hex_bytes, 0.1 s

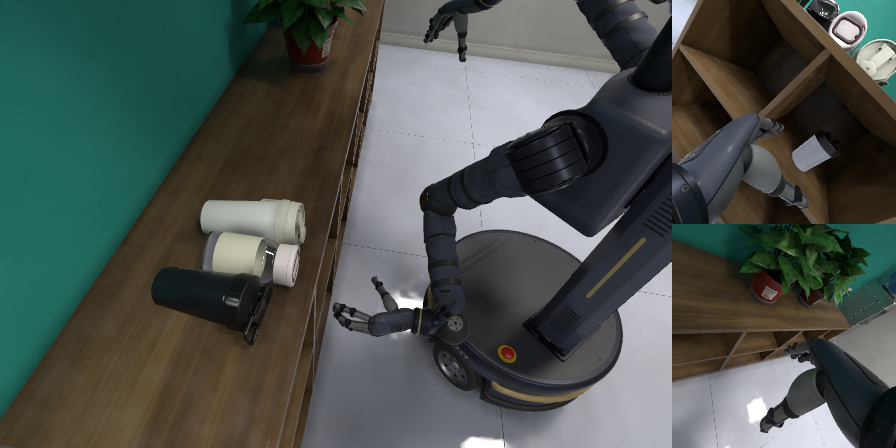R 293 437 988, 0 100 0, -58 0 81, 96, tips 15 -12 123, 21 106 124, 4 106 125, -13 107 122, -28 104 102. L 91 799 496, -65 11 75, 76 0 65, 96, tips 15 13 123, 21 -105 124, 4 -106 125, -12 -107 122, -28 -104 102. Camera 1247, 4 75 66, 100 -5 0

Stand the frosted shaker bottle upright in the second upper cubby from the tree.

8008008008008008000008008008008008008008008008008008008008008008008017FB7E0800800800000800800800800800800800800800800800800800800800
